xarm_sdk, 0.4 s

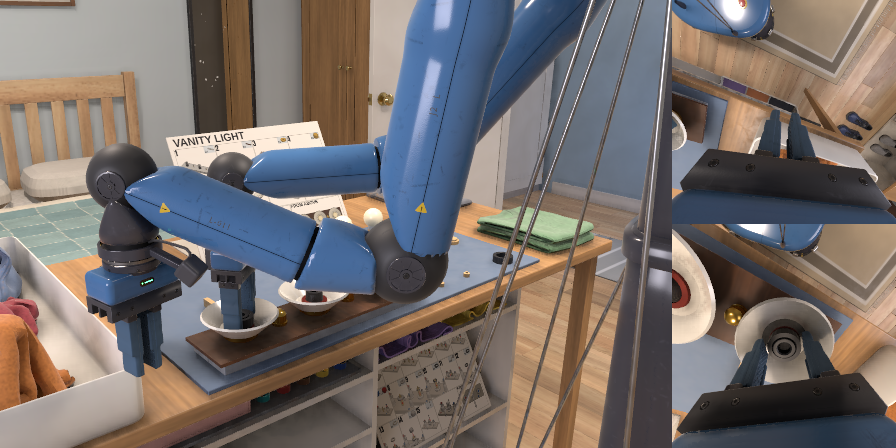R 457 180 873, 0 0 -100, -44 90 0, 50. L 370 421 932, 0 0 -100, 0 100 0, 14. Base. Camera -226 811 1319, 58 -75 -31, -79 -61 0
right.set_servo_cartesian([457.4, 180.0, 873.1, -179.9, -0.2, -154.1])
right.set_gripper_position(451)
left.set_servo_cartesian([369.9, 420.5, 931.7, -179.7, -0.1, 179.8])
left.set_gripper_position(130)
base.move(0.0, 0.0, 0.0)

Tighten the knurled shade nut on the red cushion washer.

right.set_servo_cartesian([457.2, 180.0, 874.0, -179.9, -0.2, -151.7])
right.set_gripper_position(35)
left.set_servo_cartesian([369.8, 420.4, 931.8, -179.8, -0.1, 179.8])
base.move(0.1, 0.1, 0.0)
